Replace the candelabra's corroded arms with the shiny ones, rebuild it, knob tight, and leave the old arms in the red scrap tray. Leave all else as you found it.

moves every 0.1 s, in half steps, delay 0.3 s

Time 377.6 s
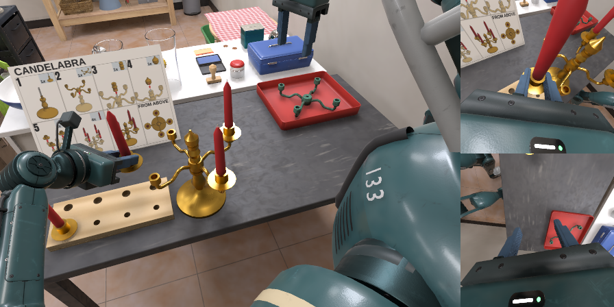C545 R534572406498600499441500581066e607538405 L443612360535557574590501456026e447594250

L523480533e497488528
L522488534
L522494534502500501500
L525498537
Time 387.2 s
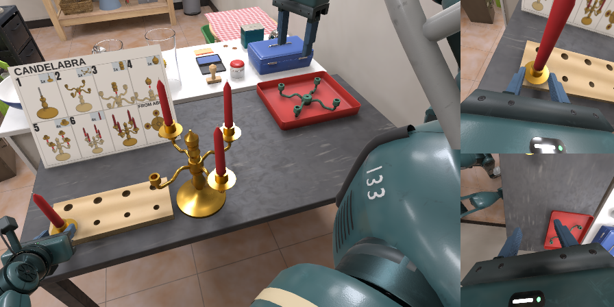C545 R534572406498600499441500581066e607538405 L397647334475557578595501530046e453599230

L497502510
hold
hold
hold
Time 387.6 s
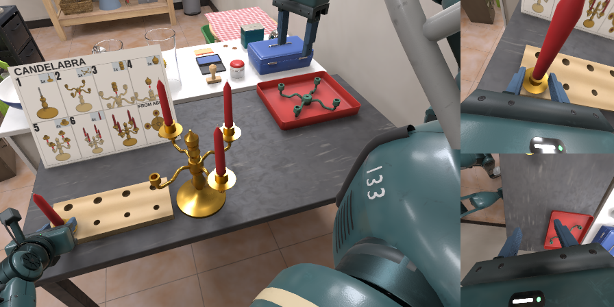C545 R534572406498600499441500581066e607538405 L396648339474557578595501531046e452601235

L498504499500500500496
L498506499500500500460
L498504499500500500460
L498502499500500500467
hold
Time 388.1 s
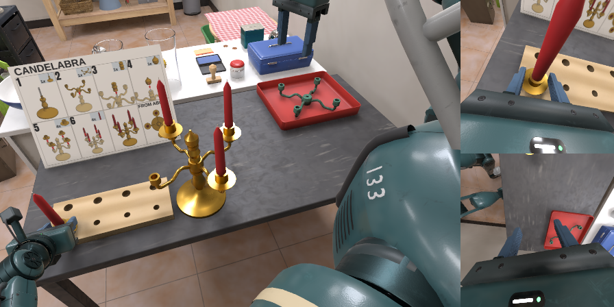C545 R534572406498600499441500581066e607538405 L396648339474557578595501531042e452601236

L500500500
hold
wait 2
L500498500
L500496500
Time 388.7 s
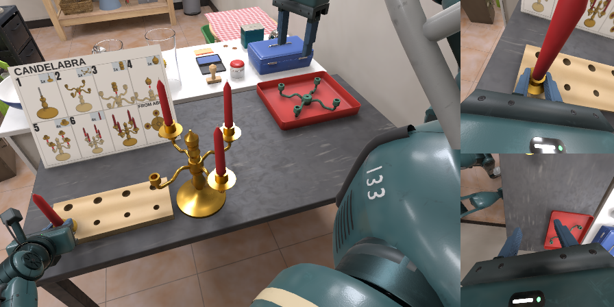C545 R534572406498600499441500581066e607538405 L396648339474557578595501531028e453602236

L500492500
L500488500
L500488500
L500488500
L500486500
L500486500e495488496
